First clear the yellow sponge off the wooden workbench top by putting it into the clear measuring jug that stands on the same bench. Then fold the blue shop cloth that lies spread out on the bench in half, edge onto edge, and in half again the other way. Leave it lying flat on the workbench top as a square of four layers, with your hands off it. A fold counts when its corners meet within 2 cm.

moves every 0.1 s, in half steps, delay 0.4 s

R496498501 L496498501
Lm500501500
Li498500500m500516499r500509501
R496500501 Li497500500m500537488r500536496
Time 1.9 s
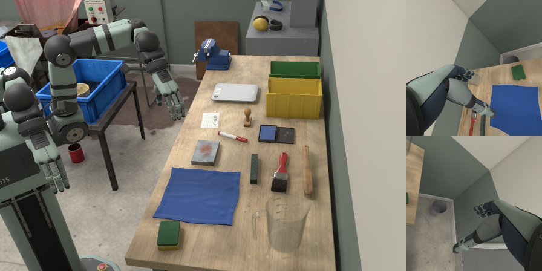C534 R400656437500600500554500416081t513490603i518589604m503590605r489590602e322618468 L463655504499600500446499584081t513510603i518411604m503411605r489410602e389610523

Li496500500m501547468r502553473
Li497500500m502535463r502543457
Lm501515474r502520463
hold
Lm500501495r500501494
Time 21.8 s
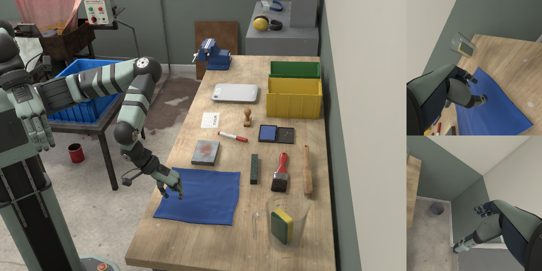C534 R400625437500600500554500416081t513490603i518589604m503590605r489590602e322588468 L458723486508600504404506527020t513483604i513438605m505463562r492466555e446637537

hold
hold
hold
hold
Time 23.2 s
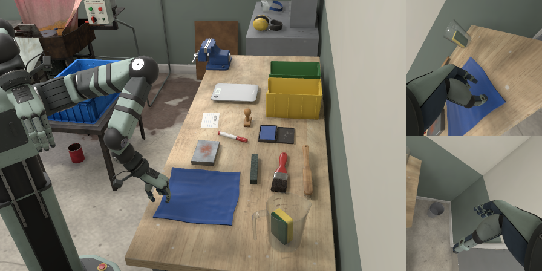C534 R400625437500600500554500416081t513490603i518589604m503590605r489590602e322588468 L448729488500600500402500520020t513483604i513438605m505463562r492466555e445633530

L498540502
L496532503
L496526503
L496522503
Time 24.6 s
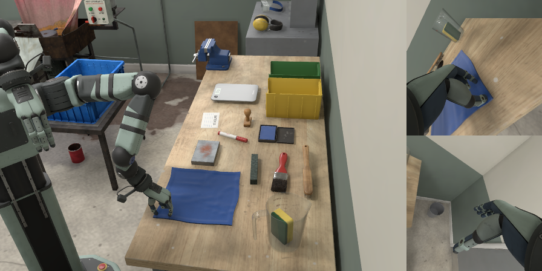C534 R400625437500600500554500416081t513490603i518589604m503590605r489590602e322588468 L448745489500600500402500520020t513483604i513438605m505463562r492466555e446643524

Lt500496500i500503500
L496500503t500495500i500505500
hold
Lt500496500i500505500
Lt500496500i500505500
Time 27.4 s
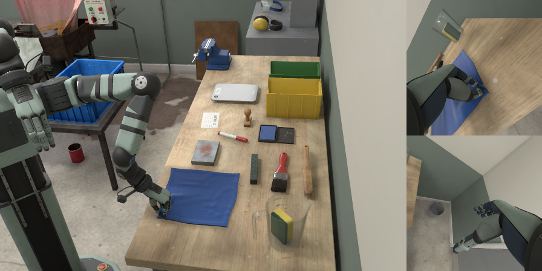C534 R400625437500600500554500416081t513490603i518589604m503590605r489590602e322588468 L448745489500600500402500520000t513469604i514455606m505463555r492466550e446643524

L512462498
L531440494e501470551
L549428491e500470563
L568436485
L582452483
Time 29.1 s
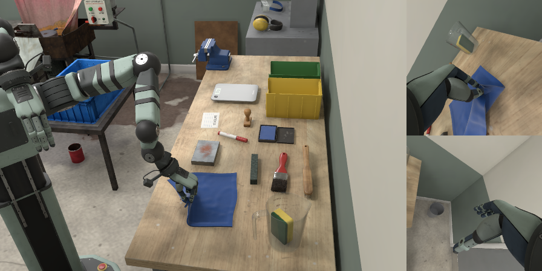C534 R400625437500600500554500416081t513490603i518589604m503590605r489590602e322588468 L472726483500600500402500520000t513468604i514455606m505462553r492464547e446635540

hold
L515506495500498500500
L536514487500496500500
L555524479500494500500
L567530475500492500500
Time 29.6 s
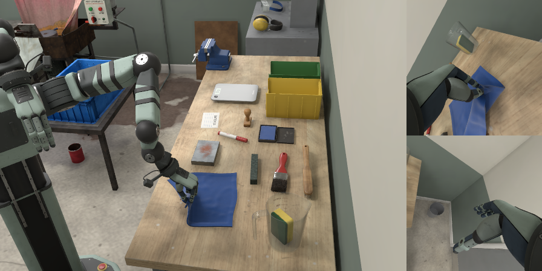C534 R400625437500600500554500416081t513490603i518589604m503590605r489590602e322588468 L472726483500600500402500520000t513468604i514455606m505462553r492464547e446635540

L563536478
L550538485500496498500
L535536491500498498500
L521528494
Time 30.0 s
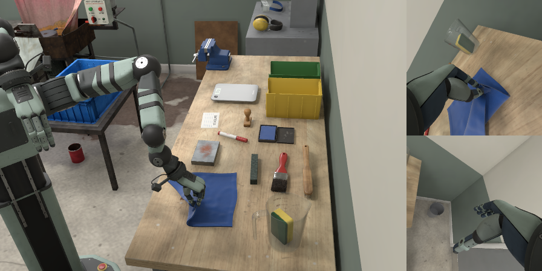C534 R400625437500600500554500416081t513490603i518589604m503590605r489590602e322588468 L479729481500600500402500518000t513468604i514455606m505462553r492464547e446636535

L510516498
hold
hold
hold
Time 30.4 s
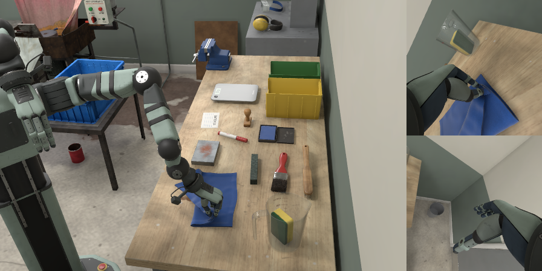C534 R400625437500600500554500416081t513490603i518589604m503590605r489590602e322588468 L491738477500600500401500514000t513468604i514455606m505462553r492464547e446641526

hold
hold
hold
hold
hold
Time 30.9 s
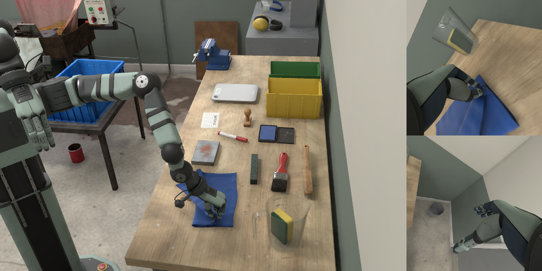C534 R400625437500600500554500416081t513490603i518589604m503590605r489590602e321588468 L493740477500600500401500514000t513468604i514455606m505462553r492464547e446643525

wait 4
Lt502480492i504522490
Lt501490496i502512495m500501502r500501502
Lt500504499i500495499m500501506r500502505
Lt500512500i499487499m500500507r500501506
Lt500513500i499486499m500500506r500501505
Lt500510500i499488499m500500504r500500504
Lt500504500i500496500m500500502
hold
hold
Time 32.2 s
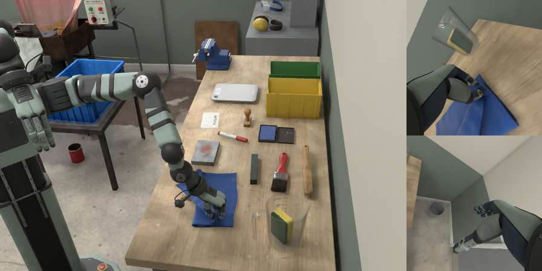C534 R400625437500600500554500416081t513490603i518589604m503590605r489590602e322588468 L493740477500600500401500514003t513473604i513450605m505463558r492466552e446643525

Lt500499500
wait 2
L493474507500496500500t500501500i500499500
L487450517500490500500
L476436533500482500500e499472541
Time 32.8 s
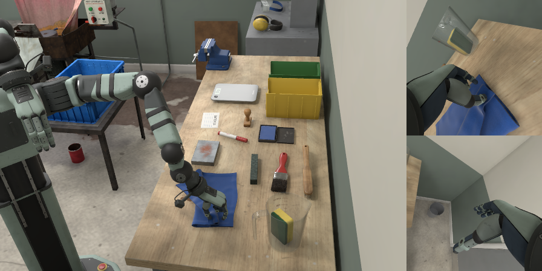C534 R400625437500600500554500416081t513490603i518589604m503590605r489590602e322588468 L493740477500600500401500514017t513481604i513440605m505463562r492466555e446643525

L461436552500476500500
L448450573500476500500
L439472587500476500500
L436484593500476500500
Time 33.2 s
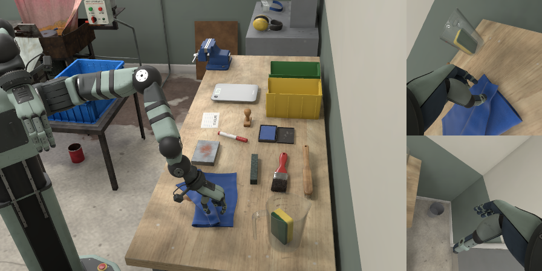C534 R400625437500600500554500416081t513490603i518589604m503590605r489590602e322588468 L491734479500600500400500510018t513482604i513439605m505463562r492466555e446640527

L436486593500476500500
L437488589502476502500e489492549
L438490583502478502500e487478531
L451490566502482500500e488474525
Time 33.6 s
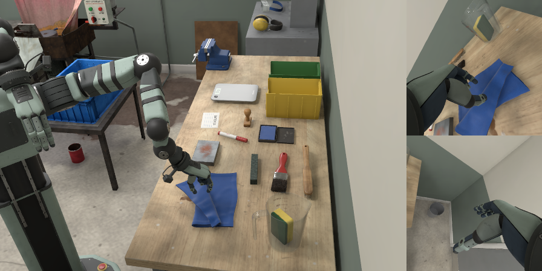C534 R400625437500600500554500416081t513490603i518589604m503590605r489590602e321588468 L480725495500600499400500492018t513482604i513439605m505463562r492466555e446636542

L466494547500488500500e491480516
L480496526e494488509
L492498510502498502500e500498498
Le501500496
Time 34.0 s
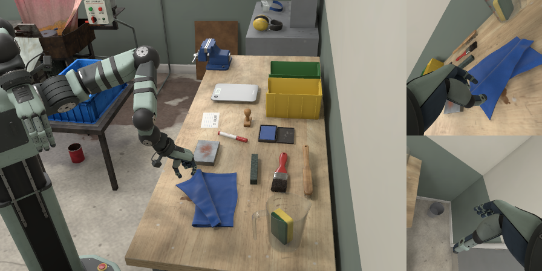C534 R400625437500600500554500416081t513490603i518589604m503590605r489590602e322588468 L467722514500600499403500474018t513482604i513439605m505463562r492466555e443634555

hold
hold
L498514509500494498500e504498487
L497532517500490498500e505494475
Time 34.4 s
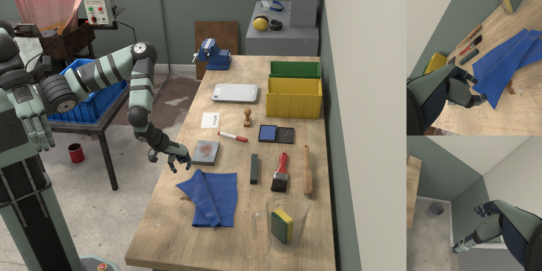C534 R400625437500600500554500416081t513490603i518589604m503590605r489590602e322588468 L465722518500600500404500472018t513482604i513439605m505463562r492466555e442632556

L498548523500488500500e508496464
L501558526500486500500e510510468
L499560527500484500500
L499554525500486500500
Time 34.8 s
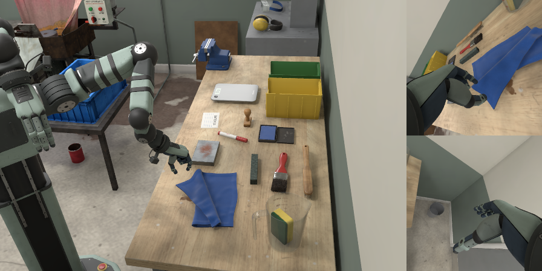C534 R400625437500600500554500416081t513490603i518589604m503590605r489590602e322588468 L465725519500600500405500469018t513482604i513439605m505463562r492466555e442632555

L497542517500492498500
L496532509500496500500
L496526503498498500500
L498522500
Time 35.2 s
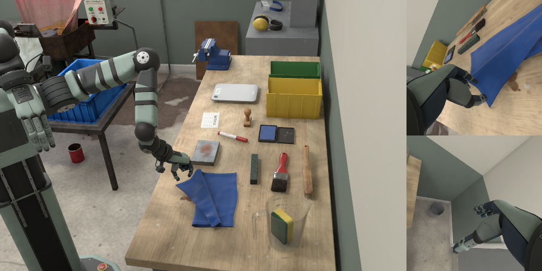C534 R400625437500600500554500416081t513490603i518589604m503590605r489590602e322588468 L466737524500600500409500459018t513482604i513439605m505463562r492466555e444634547

L498514500
hold
hold
Lt501501501
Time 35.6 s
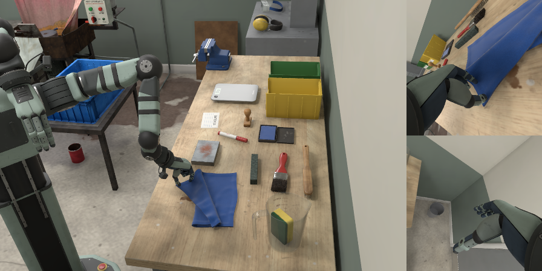C534 R400625437500600500554500416081t513490603i518589604m503590605r489590602e322588468 L466745526500600500410500456018t513482604i513439605m505463562r492466555e446639544

Lt501500500i500501500
Lt501496500i500504500
L496504501
hold
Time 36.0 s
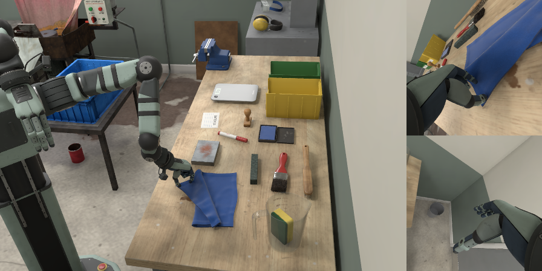C534 R400625437500600500554500416081t513490603i518589604m503590605r489590602e322588468 L466745526500600500410500456018t512482604i513439605m505463562r492466555e446640544

Lt500496500i500504500
Lt500496500i500504500
Li500505500
Lt500496500i500505500
Lt500496500i500506500
Lt501496500i501506500
Lt501496500i501507500
Lt500496500i501508499
Lt500496500i500503499
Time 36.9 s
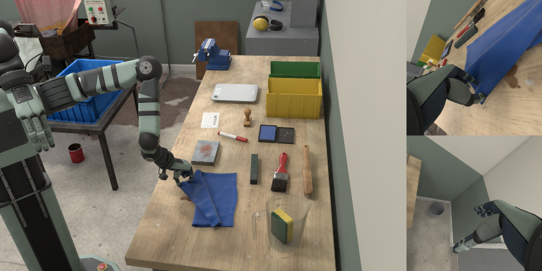C534 R400625437500600500554500416081t513490603i518589604m503590605r489590602e322588468 L466745526500600500410500456012t512478604i512443606m505463562r492466555e446640544

Lt500495500
Lt500495500
Lt500495500
Lt500494500
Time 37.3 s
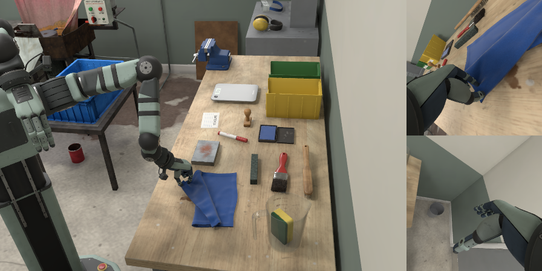C534 R400625437500600500554500416081t513490603i518589604m503590605r489590602e322588468 L466745526501600500410500456005t512473605i513449606m505463562r492466555e446640543

Lt500493499
Lt501494499
Lt501491497i501508498r500500499
Lt502485494i502515495m500500497r500500497
Lt503480491i504520492
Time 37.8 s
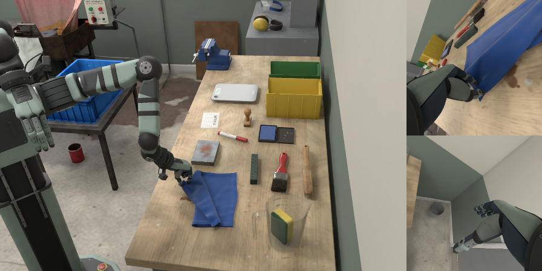C534 R400625437500600500554500416081t513490603i518589604m503590605r489590602e322588468 L465745526500600500410500456001t512469605i513448605m505463562r492466555e446639544

hold
Lm500500497r500500498
Lr500500498
Lm500500497r500500498
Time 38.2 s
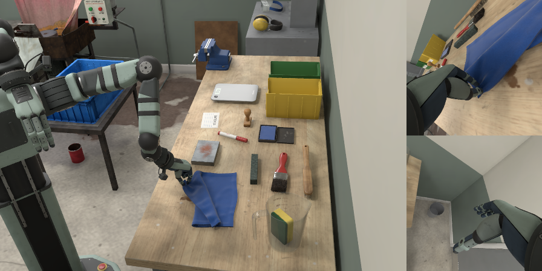C534 R400625437500600500554500416081t513490603i518589604m503590605r489590602e322588468 L466745526500600500410500456000t512465604i513450605m505463561r492466554e446640544

Lm500500497r500500498
L498500502500502500500r500500498
L507482505500510500500m500500498r500499498
L516464507502520500500m500500498r500499498
L524454508500528500500e479464563
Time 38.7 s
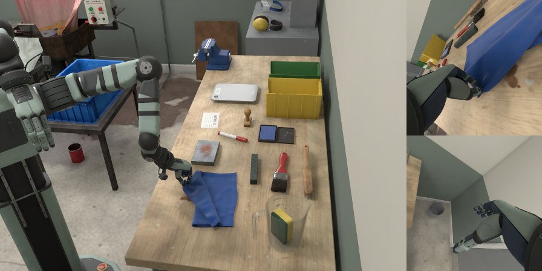C534 R400625437500600500554500416081t513490603i518589604m503590605r489590602e322588468 L466745526500600500410500456000t512465604i513451605m505463557r492466551e446640544

L530454509500530500500m500499498r500499499e476446545
L541458511500532500500r500499499e475436519
L554464514500534500500e477432496
L556472516500530500500e483446483
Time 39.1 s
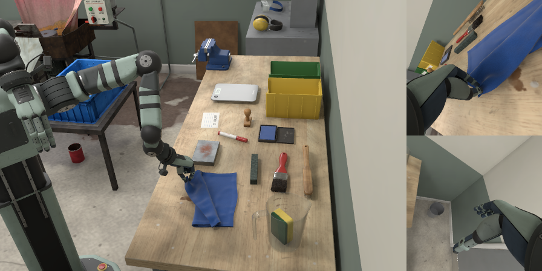C534 R401626437500600500554500416081t513490603i518589604m503590605r489590602e322588468 L469741527500600500406500466000t513465604i514451605m505463554r492465548e445637550

L549478513500526498500e490466479
L530488507500516498500e497484482
Le501496494
L498498500500502500500
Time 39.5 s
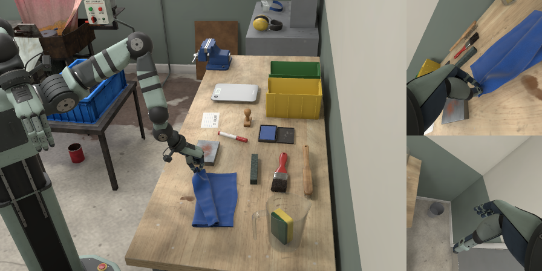C534 R400625437500600500554500416081t513490603i518589604m503590605r489590602e322588468 L480732530500600500400500491000t513465604i514452605m505462552r492464547e439621554

hold
L496498501
hold
hold
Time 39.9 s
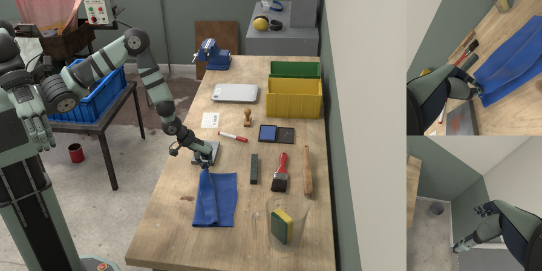C534 R400625437500600500554500416081t513490603i518589604m503590605r489590602e322588468 L485731530500600500400500499000t513465604i514452605m505462552r492464547e438619552

hold
L496500501
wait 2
L519504505500506500500e505508493
L543512510500514500500e512518486
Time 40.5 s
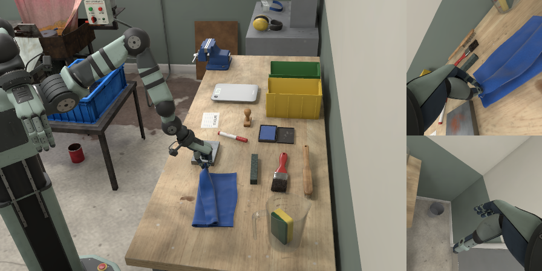C534 R400625437500600500554500416081t513490603i518589604m503590605r489590602e322588468 L485731530500600500400500499000t513465604i514452605m505462552r492464547e438619552

L559524513500520500500e517536493
L563532513500520500500e520552508
L551534511500512500500
L532528508
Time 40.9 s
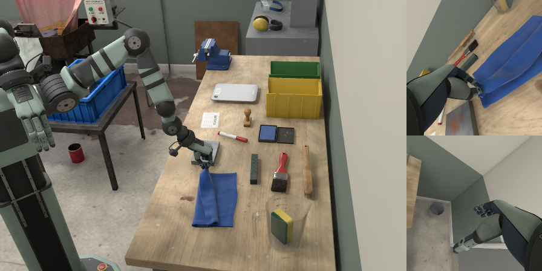C534 R400625437500600500554500416081t513490603i518589604m503590605r489590602e322588468 L486731531500600500400500500000t513465604i514452605m505462552r492464547e439620551

L513516506
L500502502500500498500
hold
hold
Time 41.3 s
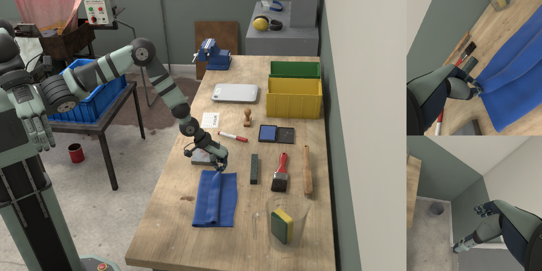C534 R401625437500600500554500416081t513490603i518589604m503590605r489590602e322588468 L499738533499600500401499513000t514465604i513452605m505462552r492464547e442628552

hold
hold
L498498502
hold
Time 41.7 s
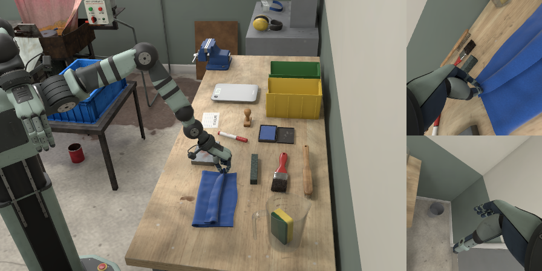C534 R400625437500600500554500416081t513490603i518589604m503590605r489590602e321588468 L501741533500600500401500513000t514465604i513452605m505462552r492464547e443632552

hold
hold
Lt501484493i503515494m500501501
L498496500t500497498i501505498m500500502r500501503
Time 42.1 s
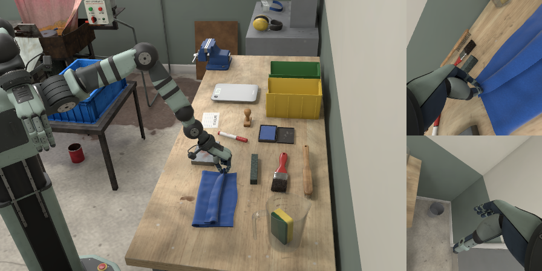C534 R400625437500600500554500416081t513490603i518589604m503590605r489590602e322588468 L501741534500600500401500513000t514465604i513452605m505462552r492464547e443632552

Lt499511500i499493500m500503506r500502506
Lt498516500i498489500m500500507r500501506
Lt498516500i498488501m500500506r500501505
Lt499509500i499494501m500500504r500501503
Lt500503500
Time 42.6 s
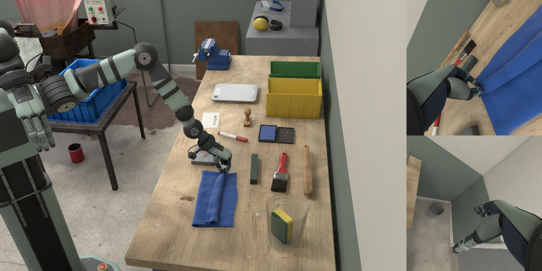C534 R400625437500600500554500416081t513490603i518589604m503590605r489590602e322588468 L501740534500600500401500513000t514466604i514451605m505462554r492465549e443632552

Lm500500502r500500501
hold
hold
L491480498499500496500t500496500i500505500
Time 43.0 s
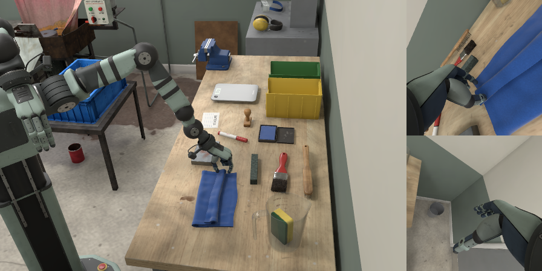C534 R400625437500600500554500416081t513490603i518589604m503590605r489590602e322588468 L501740534500600500401500513017t512482604i513440606m506464561r492467555e443632552

L482466491498500490500t500495500i500506500
L461472477497500486500i500506500
L443488466499500486500t500496500i500506500
L442502464499500486500t500496500
L452512470498500488500
L471524485t501500500i500502499
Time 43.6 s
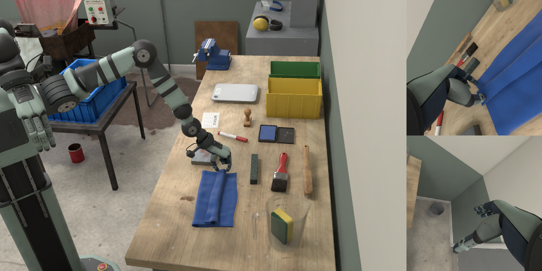C534 R400625437500600500554500416081t513490603i518589604m503590605r489590602e322588468 L500737533503600499401503513013t512479604i513443606m506463563r492466555e442628552

L489532496t500495499i501506498m500500499r500500499e509538515
L496534501t500498500i500499500m499500500r500500501e508542519
L496530501i500498500r500500501
L496516501
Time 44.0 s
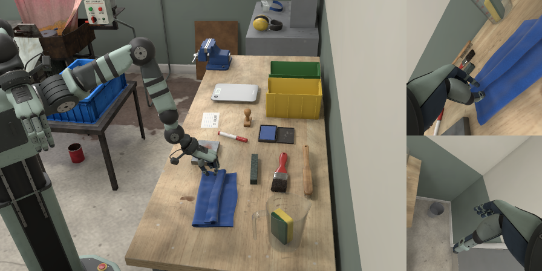C534 R400625437500600500554500416081t513490603i518589604m503590605r489590602e322588468 L489737526513599498402513513006t513474604i513449606m506463563r492466555e442627550

hold
Lr500500499
Lt501495498i501506498m501500499r500500498
Lt501492497i501509497m501500498r500500498
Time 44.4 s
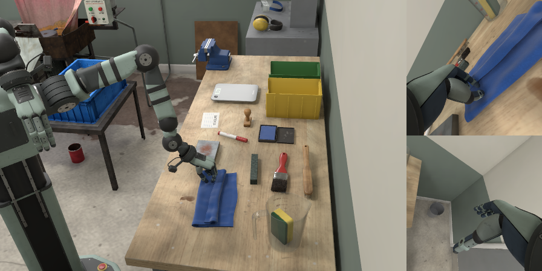C534 R400625438500600500554500416081t513490603i518589604m503590605r489590602e322588468 L488744525514599498402514513002t513472604i513451605m505463562r492466556e443634553

L498502500t501502500i500499500
L500500500t499522503i498478503m500501500r500500501
Lt500534502i498466502m500500501
Lt500535501i499468500
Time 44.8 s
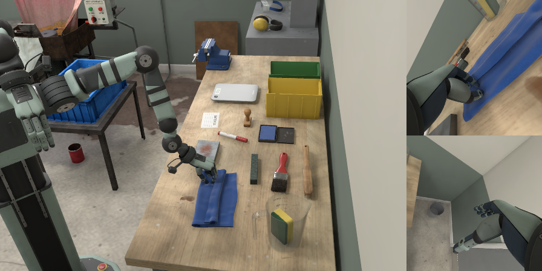C534 R400625437500600500554500416081t513490603i518589604m503590605r489590602e322588468 L488744525514599498402514513000t513470603i514451604m505463563r492466555e443635554

Lt500533498
Lt501528496i501495499
Lt501523495
Lt501517496
